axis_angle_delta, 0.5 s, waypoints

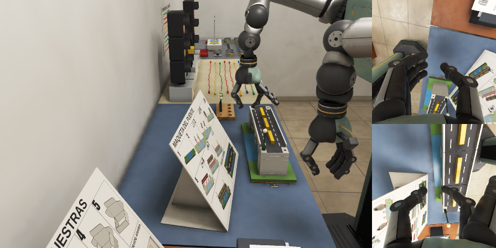R 492 -46 204, -3 1 -100, -99 11 3, 29, tips 0 -24 145, 23 103 129, 0 23 147, -23 103 129. L 391 391 203, -6 0 -100, 100 0 -6, 25, tips 0 22 145, 23 -21 147, 0 -21 147, -23 -21 147. Base. Camera 735 1024 636, -1 -90 -43, -100 3 -3

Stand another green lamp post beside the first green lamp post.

right position: 2.3 -19.8 -1.6; rotation: -0.58 -0.82 0.03 1.0; thumb: 0.0 0.0 0.0; index: 0.0 0.0 0.0; middle: 0.0 0.0 0.0; ring: 0.0 -0.1 0.0
left position: 0.0 0.0 0.0; gripper: 2.6; thumb: 0.0 0.1 0.0; index: 0.0 0.0 0.1; middle: 0.0 0.0 0.0; ring: 0.0 0.0 0.0
base: 0.0 0.0 0.0
